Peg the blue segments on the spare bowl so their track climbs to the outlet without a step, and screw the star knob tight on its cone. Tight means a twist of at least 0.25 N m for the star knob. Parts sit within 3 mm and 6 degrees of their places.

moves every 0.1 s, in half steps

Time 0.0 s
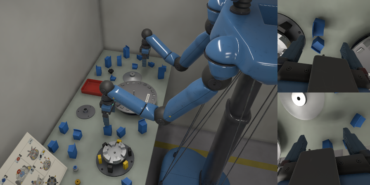C543 R519760614500600500522500598094e575725563 L466760476500600500522500598094e538721448

R500500500500500500462
R501492504503500503500
R501478510507500508500
R509474529507506508500
R524482553504516505500
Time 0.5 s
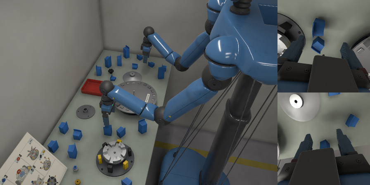C543 R520756619495600504525497597057e576725563 L466760476500600500522500598094e538721448

R532496572500532500500
R537510581494548494500
R537526581492554494500
R534542579494554496500
R529556564497540499500
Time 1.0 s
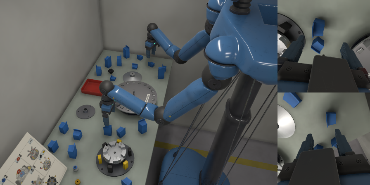C543 R530763641500600500565500576056e575719576 L466760476500600500522500598094e538721448

R521568544500520500500
R512562523
R505544509
R501526502
hold
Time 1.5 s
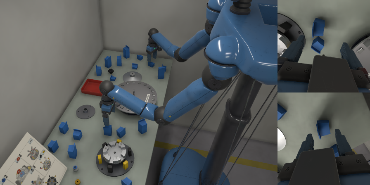C543 R532775646500600500568500573056e576718579 L466760476500600500522500598094e538721448

hold
hold
hold
R500526500
R498552501
R500552500
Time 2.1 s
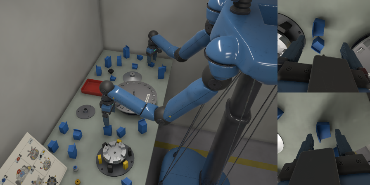C543 R532781646500600500568500573056e576718579 L466760476500600500522500598094e538721448

R500538500
R500520500
hold
hold
R500498500500500500460
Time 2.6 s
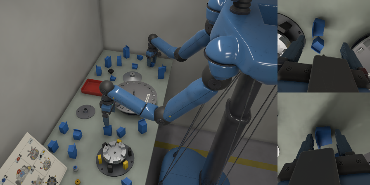C543 R532786646500600500568500573056e576717580 L466760476500600500522500598094e538721448

R500500500500500500460
R500500500500500500460
hold
R502498499500500500460
R502498499500500500490
